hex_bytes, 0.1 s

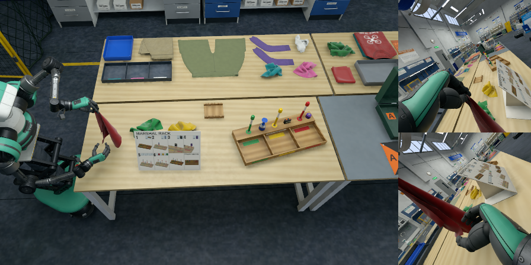R -636 1578 901, 0 8 100, 100 0 0, 36, tips 15 22 125, 21 73 125, 4 73 125, -12 73 122, -28 75 110. L -604 1310 975, 52 85 6, -76 50 -41, 0, tips 13 -47 123, 23 -50 126, 4 -50 126, -12 -47 122, -27 -49 110. Base. Camera 1725, 0 84 53, 100 0 0

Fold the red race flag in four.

8077F684A8008008009F5800800800800800800800800800800800800800800800800800800800800800FFF800800800800800800800800800800800800800800800800800800
